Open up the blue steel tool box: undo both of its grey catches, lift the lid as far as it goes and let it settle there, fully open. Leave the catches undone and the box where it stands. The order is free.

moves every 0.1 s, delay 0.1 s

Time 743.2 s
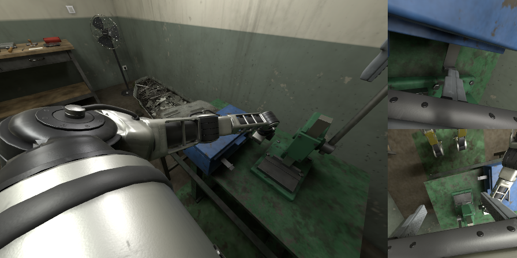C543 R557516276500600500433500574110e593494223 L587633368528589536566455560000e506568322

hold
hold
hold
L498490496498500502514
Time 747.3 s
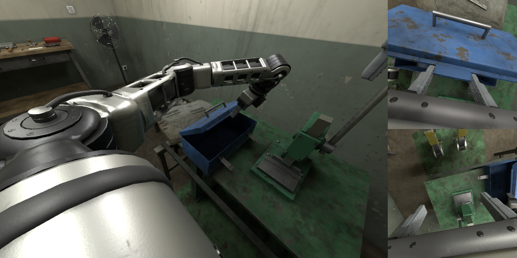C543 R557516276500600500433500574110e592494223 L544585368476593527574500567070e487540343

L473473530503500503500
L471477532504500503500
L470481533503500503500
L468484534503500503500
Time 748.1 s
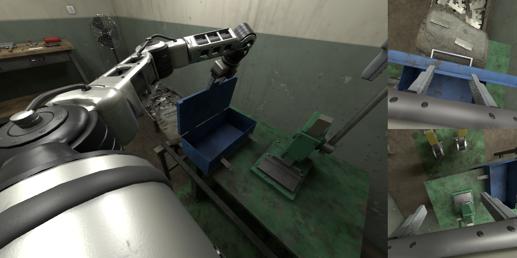C543 R557516276500600500433500574110e593494223 L519569396470589534574500567070e471528346

L480499523503500503500
L484501519
L488501515502500502500
L492501510
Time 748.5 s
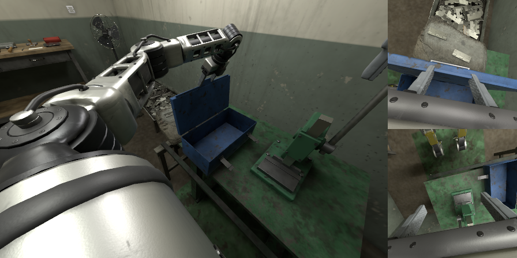C543 R557516276500600500433500574110e593494223 L510569406467587536574500567070e468529347

L497500505
hold
hold
L501498499500500500500
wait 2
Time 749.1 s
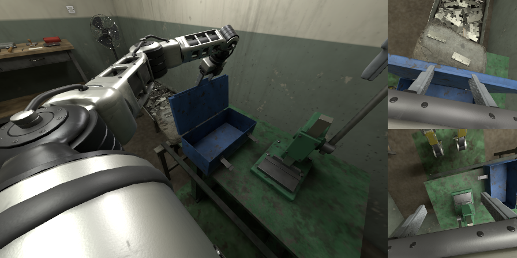C543 R557516276500600500433500574110e593494223 L509570407467587536574500567070e467529347

hold
L500497499
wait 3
L500497499500500500518
L500500500
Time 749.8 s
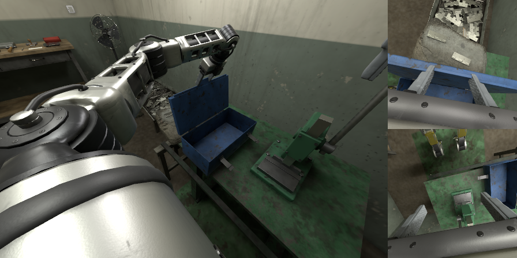C543 R557516276500600500433500574110e593494223 L509570407467587536574500567070e467529347

hold
hold
L500501500500500500507
L505492494501500501500
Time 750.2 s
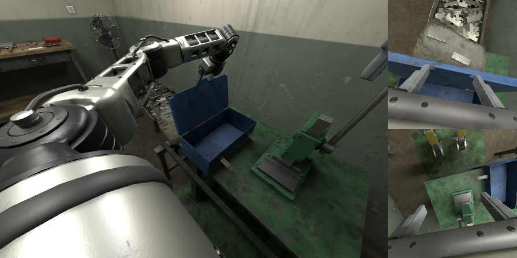C543 R557516276500600500433500574110e593494223 L509570407467587536574500567095e467529347

L513479487501500501506
L518472482
L519470480500500500507
L518470481
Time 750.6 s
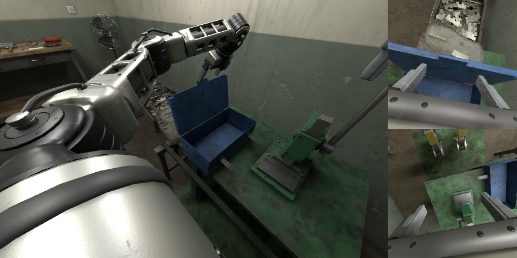C543 R557516276500600500433500574110e593494223 L514560401467586537574500567108e470526347

L518470481e514481495
L513478486e510482496
L505490494
hold
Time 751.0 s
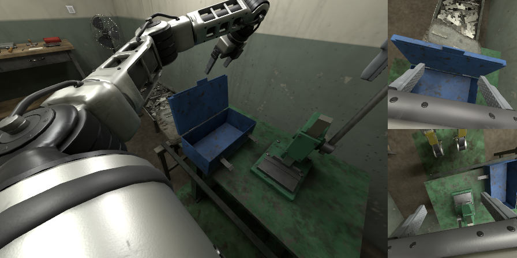C543 R557516276500600500433500574110e593494223 L521550394466586538574500567108e475519345

hold
hold
hold
hold
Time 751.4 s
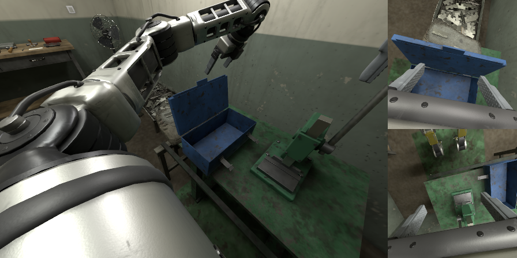C543 R557517276500600500433500574110e593494223 L521550394466586537574500567108e475519345

L500500500
hold
hold
hold
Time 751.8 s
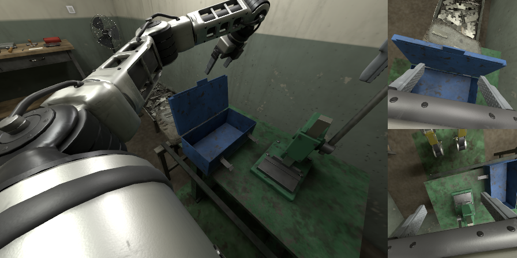C543 R557516276500600500433500574110e593494223 L521550394466587537574500567108e475519345

hold
hold
hold
hold
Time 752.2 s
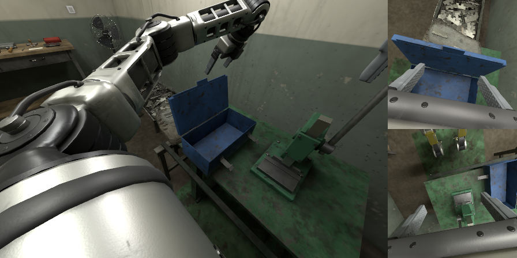C543 R557516276500600500433500574110e593494223 L521550394466587537574500567108e475519345

done
